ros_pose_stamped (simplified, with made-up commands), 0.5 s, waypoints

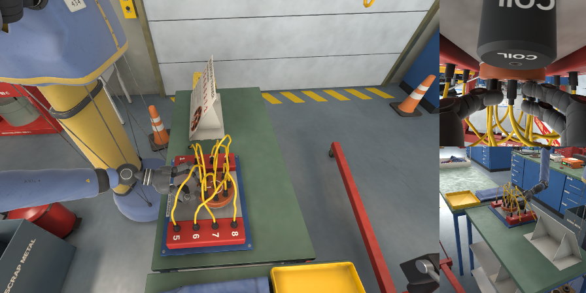R 635 -392 117, 91 23 -35, -24 97 0, 28, tips 0 -26 159, 15 24 160, -15 25 160. Base. Camera 793 -788 808, -13 65 -75, 98 18 -1
pose: {position: {x: 0.6355, y: -0.3919, z: 0.1174}, orientation: {x: -0.102, y: 0.816, z: 0.068, w: 0.565}}
gripper: {position: 0.0280}
thumb: {thumb_x: 0.0000, thumb_y: -0.0260, thumb_z: 0.1588}
index: {index_x: 0.0152, index_y: 0.0244, index_z: 0.1605}
middle: {middle_x: -0.0152, middle_y: 0.0246, middle_z: 0.1602}
base: {forward: 0.0000, left: 0.0000, turn_left: 0.000}

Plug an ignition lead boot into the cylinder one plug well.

pose: {position: {x: 0.5722, y: -0.3870, z: 0.1583}, orientation: {x: -0.061, y: 0.841, z: 0.098, w: 0.528}}
thumb: {thumb_x: 0.0000, thumb_y: -0.0266, thumb_z: 0.1587}
index: {index_x: 0.0152, index_y: 0.0244, index_z: 0.1604}
middle: {middle_x: -0.0152, middle_y: 0.0247, middle_z: 0.1602}
